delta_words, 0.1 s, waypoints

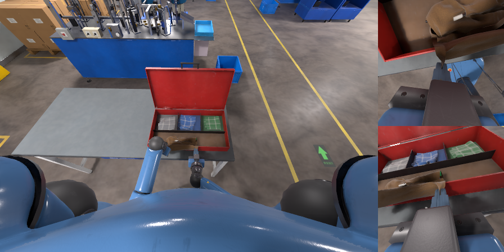R 47 810 306, 2 46 89, 100 0 -3, 2. L -159 795 291, 0 99 17, 91 7 -41, 2. Base. Head 0 58. Camera 1671, 0 85 53, 100 0 0

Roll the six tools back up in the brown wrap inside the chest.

R up 14 near 1 tipnear 4 close 1 L up 11 tipaway 1 close 2 B500500500
